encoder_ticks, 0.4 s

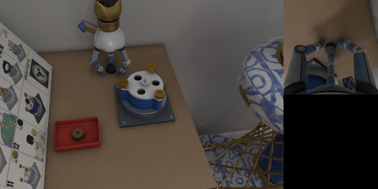R joints 0 59 -31 88 40 44 106, 544 -191 17, 0 0 -100, -90 -43 0, 43, tips 0 -29 147, 26 15 147, -25 15 147. Torso joints 573. Base. Camera 568 404 565, -14 -64 -75, -99 16 5
2051,2719,1690,3055,2502,2549,3253,43,0,-29,147,26,15,147,-25,15,147,573,0,0,2048

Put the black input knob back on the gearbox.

2051,2718,1690,3055,2502,2548,3253,29,0,-22,147,18,10,147,-19,12,147,573,0,0,2048
